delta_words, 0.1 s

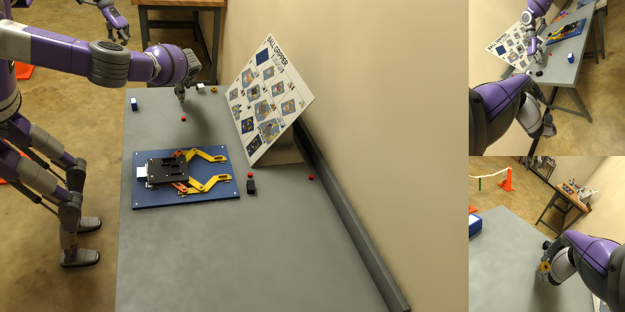R -136 693 1006, 0 100 0, -22 0 98, 18, tips 15 29 124, 24 62 125, 6 62 125, -10 42 56. L -415 618 1231, -1 100 -1, -84 -1 54, 17, tips 17 -25 107, 17 -69 108, 6 -44 74, -10 -40 66. Base. Camera 1575, 7 70 71, 100 -10 0

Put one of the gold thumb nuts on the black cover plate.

R left 2 up 8 near 23 ccw 7 close 15t501515496i499494498m500492497r500499500 L right 0 open 1t500500500i500500500m500500500r500500499 B500500500
